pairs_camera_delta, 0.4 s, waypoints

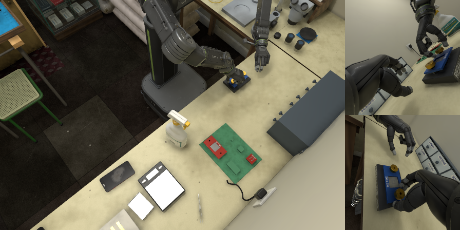R 311 -173 1229, -1 43 90, 100 3 0, 36, tips 13 15 104, 20 63 105, 6 63 105, -8 33 55, -18 33 48. L 440 -238 1247, -5 94 34, 5 -34 94, 38, tips 13 -14 105, 20 -65 105, 5 -64 105, -8 -34 55, -18 -33 50. Base. Camera 1903, 0 -43 -90

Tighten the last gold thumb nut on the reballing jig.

R: position x=+1 y=-1 z=-2 rotation rx=+0.7 ry=-12.4 rz=-27.0 grip=+1 thumb thumb_x=+0 thumb_y=+0 thumb_z=+0 index index_x=+0 index_y=+0 index_z=+0 middle middle_x=+0 middle_y=-1 middle_z=+0 ring ring_x=+0 ring_y=+0 ring_z=+0 little little_x=+1 little_y=+0 little_z=+2 | L: position x=+1 y=+0 z=+1 grip=+1 thumb thumb_x=+1 thumb_y=+0 thumb_z=+0 index index_x=-1 index_y=+0 index_z=+0 ring ring_x=+0 ring_y=+0 ring_z=+0 little little_x=+0 little_y=+0 little_z=-1 | base forward=+0 left=+0 turn_left=+0.0
